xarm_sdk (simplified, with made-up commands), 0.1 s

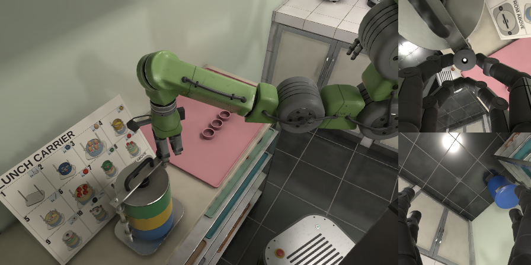R 409 -398 200, 0 0 -100, 42 91 0, 126, tips 18 -74 147, 18 74 147, -18 74 147, -18 -74 147. L 342 551 244, 0 0 -100, 98 -18 0, 22, tips 20 19 146, 18 -19 146, -18 -5 146, -18 5 146. Base. Camera -148 760 859, 59 -37 -72, -53 -85 0
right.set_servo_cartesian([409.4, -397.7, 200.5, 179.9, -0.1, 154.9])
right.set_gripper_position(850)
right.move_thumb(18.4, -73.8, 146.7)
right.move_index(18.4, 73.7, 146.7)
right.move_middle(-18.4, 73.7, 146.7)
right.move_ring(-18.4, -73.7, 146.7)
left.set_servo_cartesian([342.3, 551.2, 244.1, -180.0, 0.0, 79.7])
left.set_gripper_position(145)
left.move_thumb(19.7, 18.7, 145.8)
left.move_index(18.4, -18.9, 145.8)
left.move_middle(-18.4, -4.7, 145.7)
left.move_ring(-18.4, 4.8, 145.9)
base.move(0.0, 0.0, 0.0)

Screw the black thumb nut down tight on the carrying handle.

right.set_servo_cartesian([409.4, -397.4, 200.6, 179.8, -0.1, 154.9])
right.move_index(18.4, 73.6, 146.7)
right.move_middle(-18.4, 73.6, 146.7)
right.move_ring(-18.4, -73.6, 146.7)
left.set_servo_cartesian([341.8, 551.7, 244.4, -179.9, 0.0, 78.0])
left.set_gripper_position(42)
left.move_thumb(18.8, -4.4, 135.5)
left.move_index(18.4, 14.4, 128.6)
left.move_middle(-18.4, 28.1, 123.8)
left.move_ring(-18.4, -28.2, 123.8)
base.move(0.2, -0.1, 0.0)
